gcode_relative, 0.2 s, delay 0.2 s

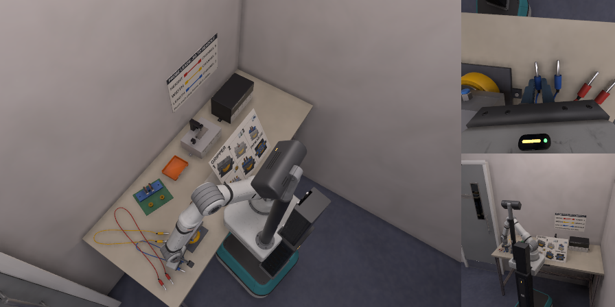R 160 480 15, -2 -10 -100, -37 93 -9, 13. Base. Camera -223 582 1592, 35 -38 -85, -70 -71 3

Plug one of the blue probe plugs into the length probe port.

G91 G1 X-0.2 Y0.2 Z5.9 A0.0 B0.0 C0.0 S0.0
